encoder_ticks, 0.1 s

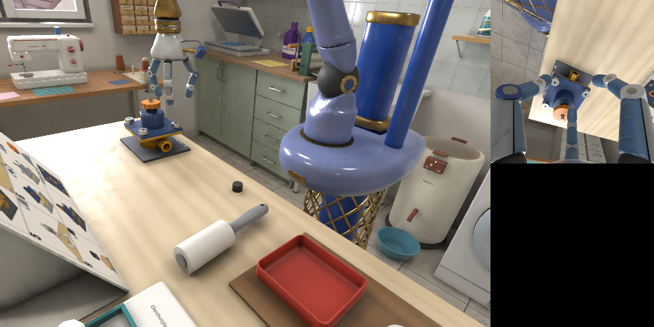R joints 25 19 -11 97 4 65 -30, 432 -247 185, -1 0 -100, 99 -12 -1, 71, tips 0 -44 147, 38 22 146, -38 22 146. Torso joints 558. Base. Camera 801 448 410, -60 -64 -48, -75 65 6
2332,2262,1926,3156,2092,2782,1705,71,0,-44,147,38,22,146,-38,22,146,558,0,0,2048

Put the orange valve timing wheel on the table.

2375,2319,1917,3064,2103,2815,1656,72,0,-44,146,38,22,146,-38,22,146,558,0,0,2048
